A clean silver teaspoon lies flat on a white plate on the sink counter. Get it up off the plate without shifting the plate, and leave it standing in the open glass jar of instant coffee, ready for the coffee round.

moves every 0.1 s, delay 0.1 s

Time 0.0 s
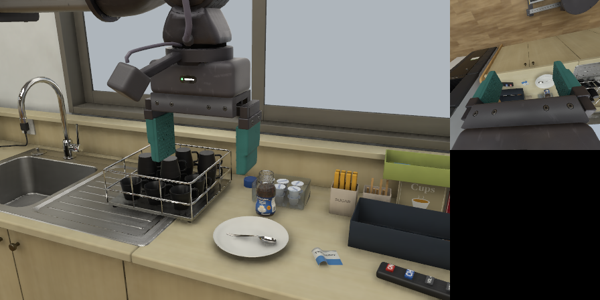C519 R492538349500600500408500540094e467489355

hold
R500502500
R500508500e500508500
R500516500e500516500
R500524500e500521500
R500529500e500524500
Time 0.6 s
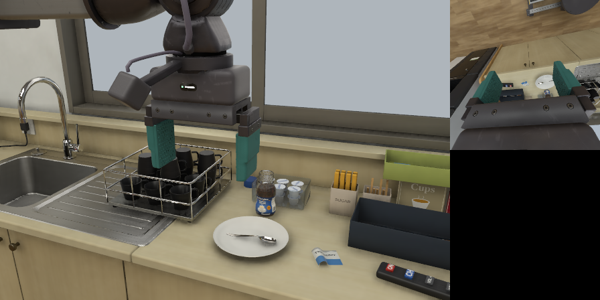C519 R492541349500600500408500540094e467492355

R500531500e500524500
R500530500e500524500
R500530500e500524500
R500530500e500524500
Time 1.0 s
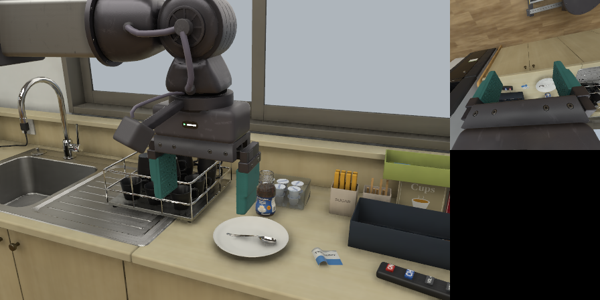C519 R492551349500600500408500540094e467502355

R500530500e500524500
R500530500e500524500
R500526500e500524500
R500518500e500518500
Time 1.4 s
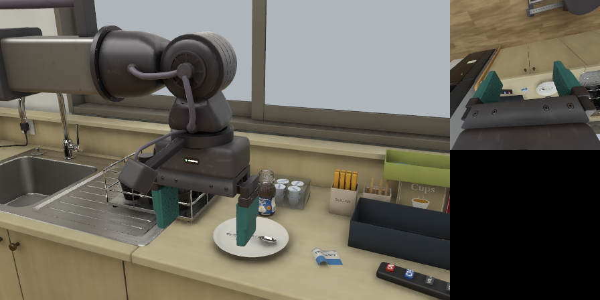C519 R491561349500600500408500540094e467512355

hold
hold
hold
hold
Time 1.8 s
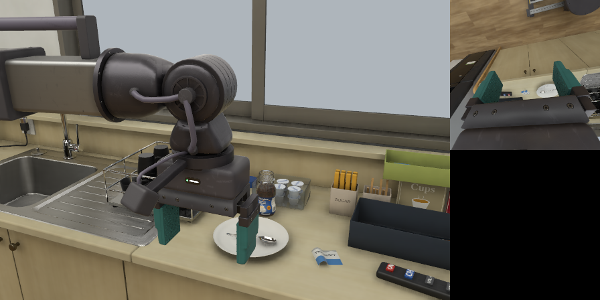C519 R491566349500600500408500540094e467517355

hold
R506500508498496499497
R513500518495491499491
R521500533491484498500
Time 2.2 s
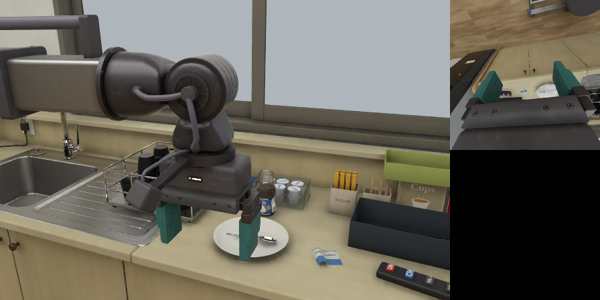C519 R493565350501600498407501537094e468517356

R526499544488480497484
R529497553486477496500
R529495558486475495485
R527494559486475495500
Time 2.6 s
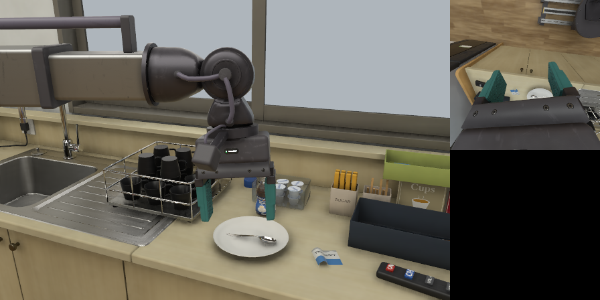C519 R504565369507598482401509508074e474517376

R524493560487475495494
R522492562487476495500
R519491563488476495495
R516491564488477494500
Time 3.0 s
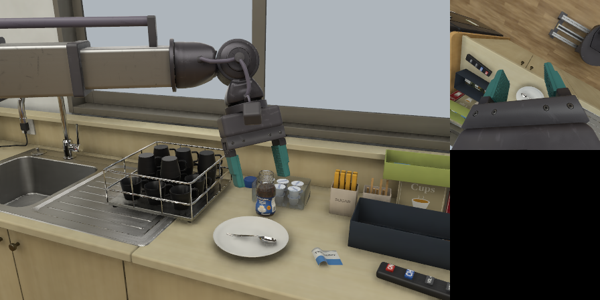C519 R513562393522592469405513472061e478517402

R513490564488477494500
R510490565488477494500
R508489565489478495500
R505488565489479494500
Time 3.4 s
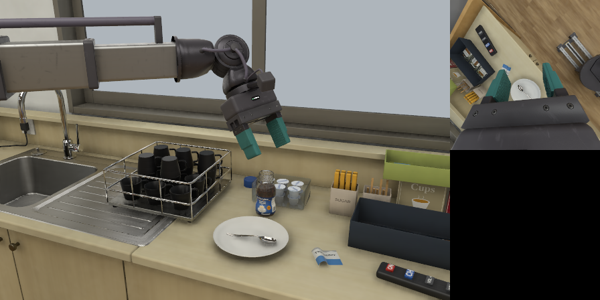C519 R518558419540584464420512441060e475517427

R502488566489478494500
R499488566489479494500
R496488564489480494500
R495489560491482494500
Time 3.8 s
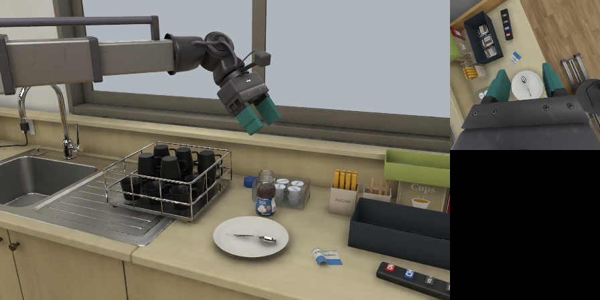C519 R519553446556575465442506419060e470517449

R494491551492484495500
R495493537494488496500
R496495522497493497500
R498498511499497498500
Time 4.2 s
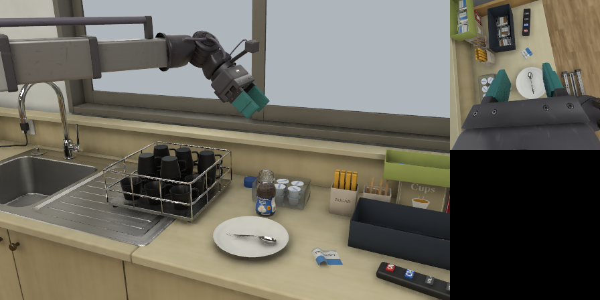C519 R517550465567568470459500409060e463517465

hold
hold
hold
R500501499
R500504500
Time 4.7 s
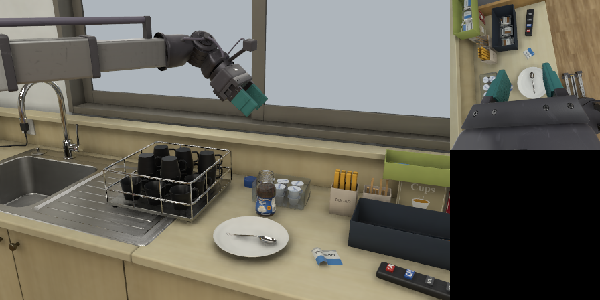C519 R516549466568567471460500408060e462517467

R500508500e500508500
R500512500e500512500
R500517500e500516500
R500521500e500521500
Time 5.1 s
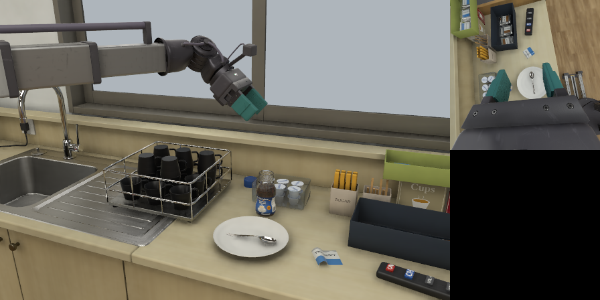C519 R516553466569567471460500408060e462519467

R500525500e501523500
R500528500e501524499
R500531500e503524499
R500530500e502524499
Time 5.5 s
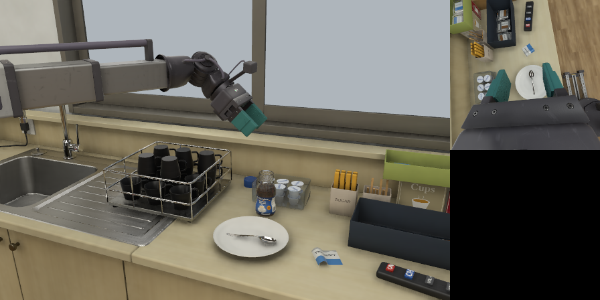C519 R516563466568567471460500408060e462528467

R500530500e501524499
R500528500e500524500
R500527500e500524500
R500528500e500524500
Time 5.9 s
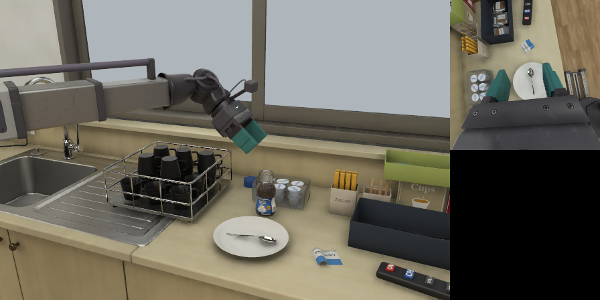C519 R516573466567568471460500408060e463539467

R500529500e501524500
R500529500e501524500
R500528500e500524500
R500527500e500524500
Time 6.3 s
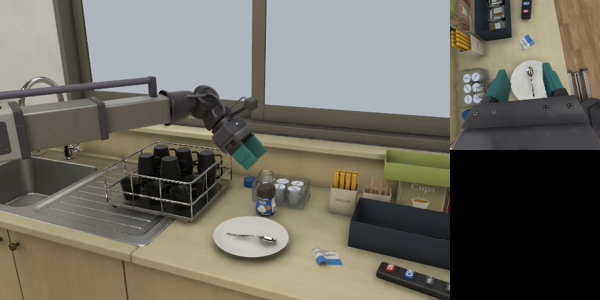C519 R516583466567568471460500408060e463549467

R500527500e500524500
R500527500e500523500
R500528500e500524500
R500528500e500524500
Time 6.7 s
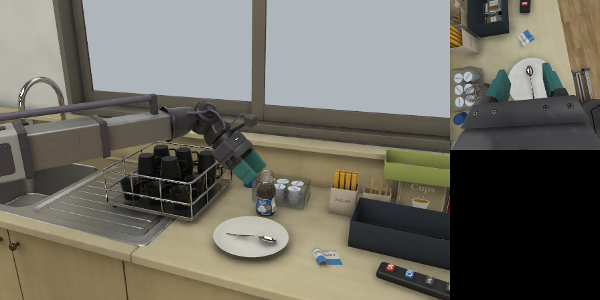C519 R516593466567568471460500408060e463558467

R500529500e501524500
R500529500e501524500
R500527500e500524500
R500527500e500524500
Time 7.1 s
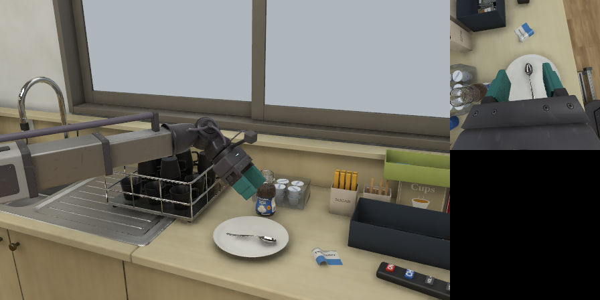C519 R516603466567568471460500408060e463569467

R500528500e500524500
R500528500e500524500
R500527500e500524500
R500528500e500524500
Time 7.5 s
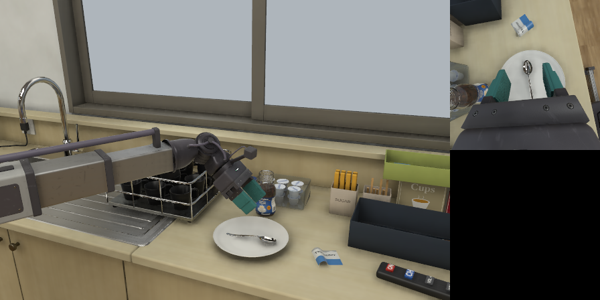C519 R516613466567568471460500408060e463578467

R500528500e501524500
R500527500e500524500
R500524500e499524500
R500520500e498522501
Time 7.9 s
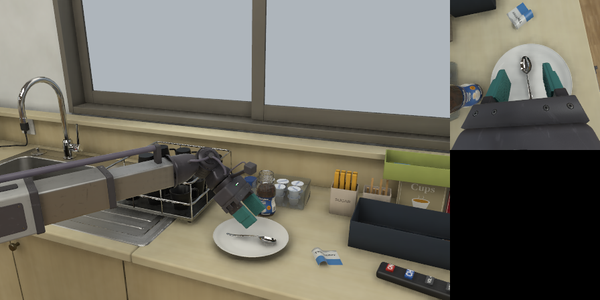C519 R516623466568568471460500408060e463588467

R500514500e499516500
R500508500e499509500
hold
R500501500
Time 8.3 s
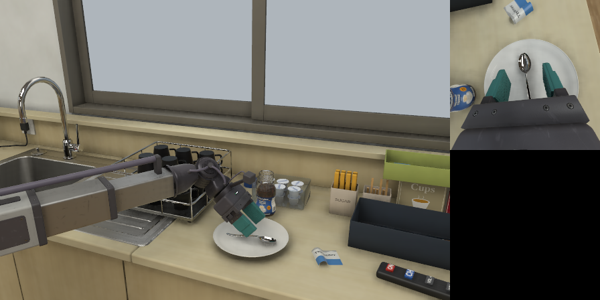C519 R516628466569567471460500408060e462595467

hold
hold
R498503501500500502496
R495505502501500504488
R493507504502499505500
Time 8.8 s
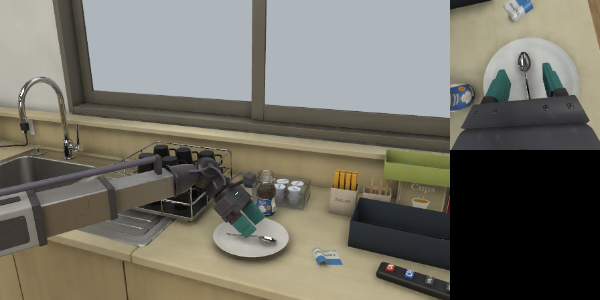C519 R516629466567568471460500408060e462595467

R491509505503499507479
R489511506503500508500
R488512506504500509490
R489511505504500509500
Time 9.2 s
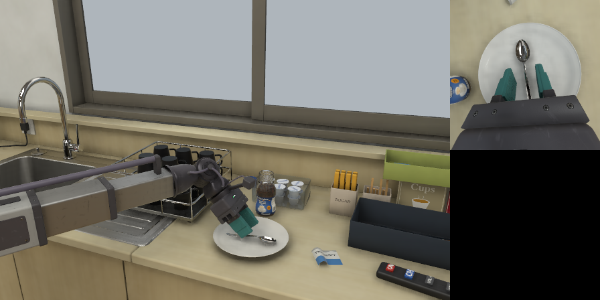C519 R512632468561575474461500408033e462596467

R490509504503500508500
R493506503502500506500
R495504502502500504500
hold
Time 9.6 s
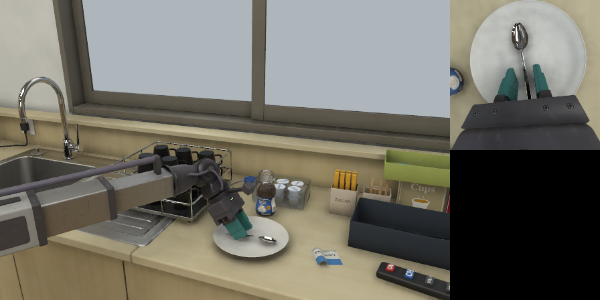C519 R509635470553581477461500408031e462596467

R499500500500500501503
hold
R500500501500500500470
hold
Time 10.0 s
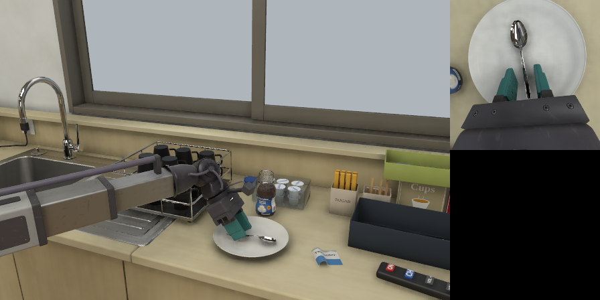C519 R508636470552582477461499408034e462595467

hold
hold
hold
hold
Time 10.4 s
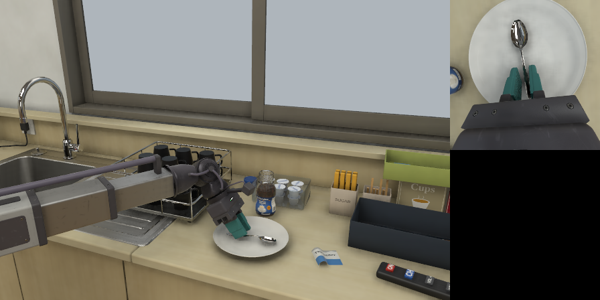C519 R508636470552582478461500408013e462596467

hold
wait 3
R500499500
R500495500e500495499
R500488500e500489499
